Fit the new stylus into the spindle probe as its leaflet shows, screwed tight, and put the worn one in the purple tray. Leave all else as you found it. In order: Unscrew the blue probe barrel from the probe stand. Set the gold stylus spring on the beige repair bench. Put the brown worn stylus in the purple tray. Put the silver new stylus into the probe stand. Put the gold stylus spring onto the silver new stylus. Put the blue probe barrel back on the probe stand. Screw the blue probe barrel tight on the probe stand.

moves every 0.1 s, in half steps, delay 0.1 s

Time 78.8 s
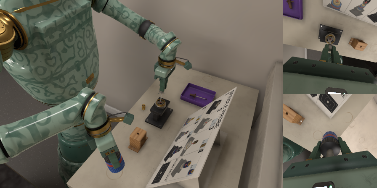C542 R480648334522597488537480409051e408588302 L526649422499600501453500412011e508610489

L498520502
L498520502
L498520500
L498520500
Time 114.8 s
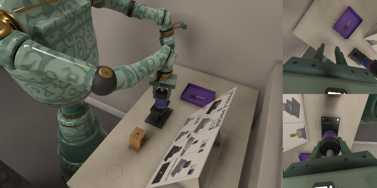C542 R524662420499600500406499534051e471599372 L545645484534594498494500400034e485604544

R500500504500606500500
R500500504500606500500
R500500504500606500500
R500500504500606498500
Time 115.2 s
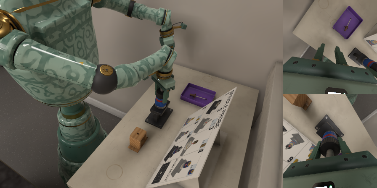C542 R524662420499600500460500592051e472597372 L545645484534594498494500400034e485604544

R500500504500606500500
R500500502500606500500
R500500502498606500500
R500500502498606500500e504488502
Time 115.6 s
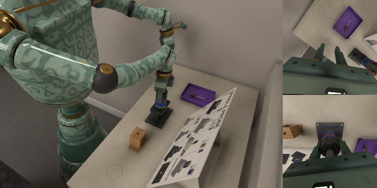C542 R524662421499600500540500592051e472596372 L545645485534594498494500400034e485604544

R500500502498606500500
R500500500500604500500
R500500500500566500500
R500500498500526500500
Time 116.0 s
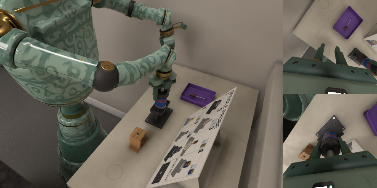C542 R524662421499600500590500543051e473594372 L545645485534594498494500400034e485604544

R500500498500510500500
hold
hold
R500500498500516500500
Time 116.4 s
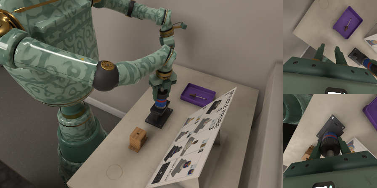C542 R524662421499600500592500539051e473594372 L545645485534594498494500400034e485604544

R500500498500526500500
R500500498500520500500
hold
hold
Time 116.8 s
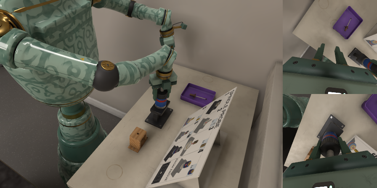C542 R524662421499600500595501531051e473594372 L545645485534594498494500400034e485604544

R500500498498506500524
hold
hold
R498498502
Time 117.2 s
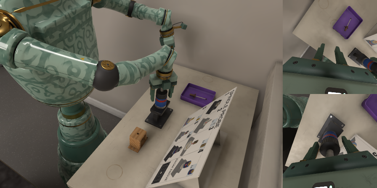C542 R524662421499600500596501529075e473594372 L545645485534594498494500400034e485604544

R498484502500496500500
R498460500500488500500
R500436500502478500500
R500418500500470500500
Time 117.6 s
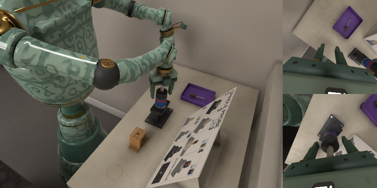C542 R524654421500600500593500537075e474590370 L545645485534594498494500400034e485604544

R496412496500466500500
R490414492500464500500
R474432478500468496500
R452456458500472488500
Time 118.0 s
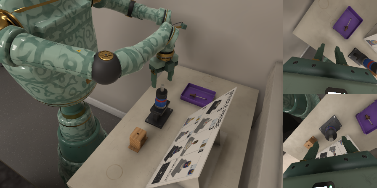C542 R523638420501600500582499558075e475583366 L545645485533594498494500400034e485604544

R434474440500474484500
R426484434500474484500
R424488436500474484500
R424490438500476484500
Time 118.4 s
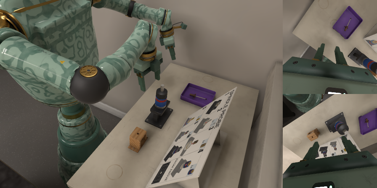C542 R509632407514599502567489573075e470580345 L545645484534594498494500400034e485604544

R432492444500478486500
R446494454500482490500
R466496472500490494500
R484500488498496498500
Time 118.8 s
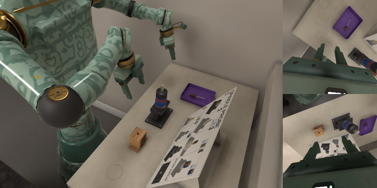C542 R495630396525597505554482582075e457581325 L545645484534594498494500400034e485604544

Re498506500
R500500502
hold
hold
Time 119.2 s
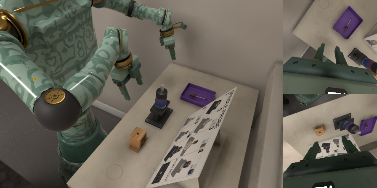C542 R495630395525597504553482583075e456582325 L545645485534594498494500400034e485604544

hold
hold
hold
hold
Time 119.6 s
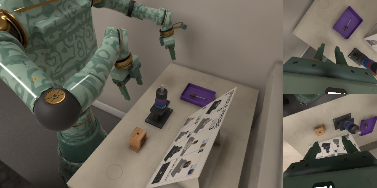C542 R495630395525597504553483583075e457581325 L545645485534594498494500400034e485604544

hold
hold
hold
hold
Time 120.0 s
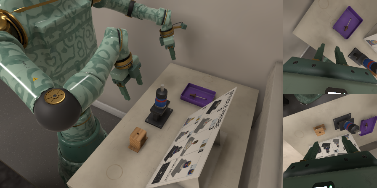C542 R495630395525597504553483583075e457581325 L545645485534594498494500400034e485604544

done
